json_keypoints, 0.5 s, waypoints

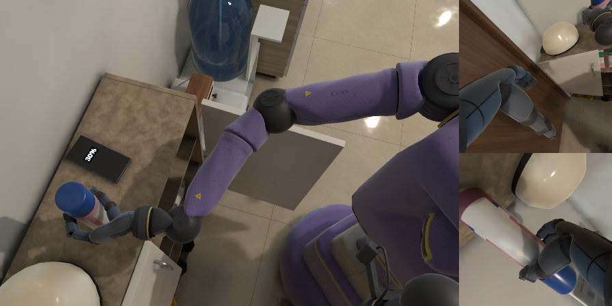R 723 -426 1135, 37 -93 0, 93 37 -1, 48, tips 17 4 107, 26 67 107, 7 67 107. L 473 -43 1252, 0 0 -100, -100 0 0, 83, tips 17 11 104, 26 -92 107, 7 -92 107. Camera 571 -144 1841, -20 -32 -93, -87 49 2
{"right": {"points": [678.2, -314.7, 1134.9, 690.9, -438.7, 1135.5, 754.2, -413.5, 1135.1], "thumb": [16.8, 3.7, 106.6], "index": [26.3, 67.4, 106.5], "middle": [7.2, 67.4, 106.5]}, "left": {"points": [473.2, -43.7, 1371.6, 421.5, -43.3, 1251.8, 524.1, -43.3, 1251.4], "thumb": [16.8, 10.8, 104.2], "index": [26.3, -91.8, 106.6], "middle": [7.2, -91.8, 106.6]}}

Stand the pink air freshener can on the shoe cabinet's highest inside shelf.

{"right": {"points": [672.1, -308.7, 1160.0, 691.8, -430.1, 1160.5, 741.4, -410.3, 1160.1], "thumb": [17.9, 35.4, 103.7], "index": [26.3, 41.7, 96.5], "middle": [7.2, 51.8, 102.5]}}
